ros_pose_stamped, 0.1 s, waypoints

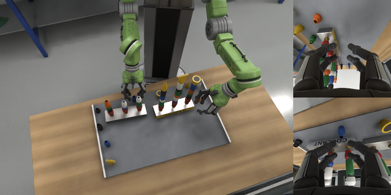R 447 -141 90, 40 6 -91, -13 99 0, 28, tips 18 -22 147, 18 22 147, -18 22 146, -18 -22 146. L 495 168 128, 10 -46 -88, 98 22 -1, 28, tips 18 22 146, 18 -22 146, -18 -22 146, -18 22 146. Base. Camera 902 -55 992, -45 -3 -89, -8 100 1
right_pose: {position: {x: 0.4472, y: -0.1408, z: 0.0901}, orientation: {x: -0.065, y: 0.976, z: 0.015, w: 0.207}}
right_gripper: {position: 0.0281}
right_thumb: {thumb_x: 0.0184, thumb_y: -0.0220, thumb_z: 0.1465}
right_index: {index_x: 0.0184, index_y: 0.0221, index_z: 0.1466}
right_middle: {middle_x: -0.0184, middle_y: 0.0215, middle_z: 0.1461}
right_ring: {ring_x: -0.0184, ring_y: -0.0218, ring_z: 0.1464}
left_pose: {position: {x: 0.4949, y: 0.1680, z: 0.1277}, orientation: {x: 0.606, y: 0.757, z: -0.156, w: 0.188}}
left_gripper: {position: 0.0280}
left_thumb: {thumb_x: 0.0179, thumb_y: 0.0217, thumb_z: 0.1462}
left_index: {index_x: 0.0184, index_y: -0.0222, index_z: 0.1465}
left_middle: {middle_x: -0.0184, middle_y: -0.0217, middle_z: 0.1464}
left_ring: {ring_x: -0.0184, ring_y: 0.0217, ring_z: 0.1465}
base: {forward: 0.0000, left: 0.0000, turn_left: 0.000}

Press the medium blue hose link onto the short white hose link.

right_pose: {position: {x: 0.4472, y: -0.1410, z: 0.0908}, orientation: {x: -0.065, y: 0.976, z: 0.015, w: 0.207}}
right_gripper: {position: 0.0289}
right_thumb: {thumb_x: 0.0184, thumb_y: -0.0218, thumb_z: 0.1465}
right_index: {index_x: 0.0184, index_y: 0.0225, index_z: 0.1466}
right_middle: {middle_x: -0.0184, middle_y: 0.0211, middle_z: 0.1460}
right_ring: {ring_x: -0.0184, ring_y: -0.0206, ring_z: 0.1463}
left_pose: {position: {x: 0.4382, y: 0.1818, z: 0.0950}, orientation: {x: 0.620, y: 0.717, z: -0.212, w: 0.239}}
left_thumb: {thumb_x: 0.0179, thumb_y: 0.0216, thumb_z: 0.1462}
left_index: {index_x: 0.0184, index_y: -0.0225, index_z: 0.1470}
left_middle: {middle_x: -0.0184, middle_y: -0.0204, middle_z: 0.1464}
left_ring: {ring_x: -0.0184, ring_y: 0.0204, ring_z: 0.1465}
base: {forward: 0.0003, left: 0.0000, turn_left: 0.000}
